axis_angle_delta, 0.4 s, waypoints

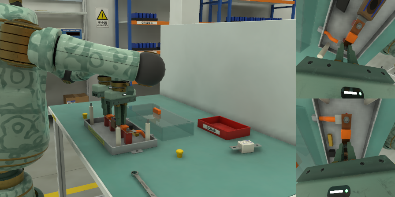R 406 -50 68, 0 0 -100, -97 -25 0, 12. L 407 104 67, 0 0 -100, -97 -26 0, 12. Base. Camera 23 -1006 392, 45 86 -22, 89 -46 0

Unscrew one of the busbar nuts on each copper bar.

right position: -0.1 -0.1 0.0; rotation: 0.00 0.00 1.00 54.9; gripper: 0.0
left position: 0.0 0.1 0.0; rotation: 0.00 0.00 1.00 54.4; gripper: 0.0
base: 0.0 0.0 0.0
